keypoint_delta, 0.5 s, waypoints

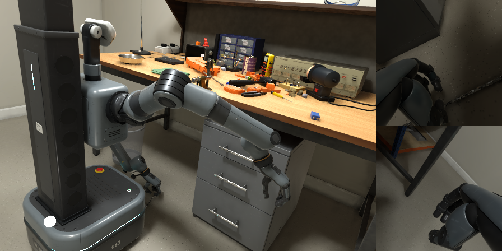R 359 559 764, -1 100 -1, 89 1 -45, 24, tips 17 27 123, 25 67 124, 6 67 125, -14 67 121. L -113 1009 1305, -1 100 0, -99 -1 16, 5, tips 17 -31 107, 25 -62 109, 6 -44 73, -13 -41 65. Camera 1044, 4 38 92, 99 -10 0

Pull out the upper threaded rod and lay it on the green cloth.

R500500500504500498496500502t500500500i500500500m500500500r500500500 L497507499495500502503500497t500501500i500499500m500500501r500500501
